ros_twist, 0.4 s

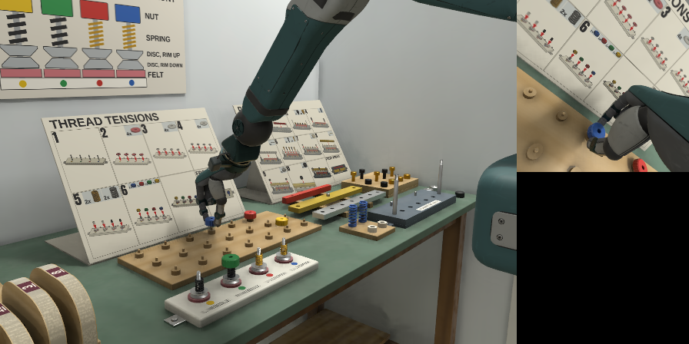R 747 10 47, 2 0 -100, 100 -1 2, 12, tips 15 27 124, 15 65 125, 7 44 64. Camera -17 574 341, 72 -66 -20, -68 -74 0

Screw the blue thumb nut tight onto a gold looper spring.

twist: {linear: {x: -0.135, y: 0.003, z: 0.063}, angular: {x: 0.00, y: 0.00, z: 0.00}}
gripper: {position: 0.000}
thumb: {thumb_x: 0.000, thumb_y: 0.000, thumb_z: 0.000}
index: {index_x: 0.000, index_y: 0.000, index_z: 0.000}
middle: {middle_x: 0.000, middle_y: 0.003, middle_z: -0.004}
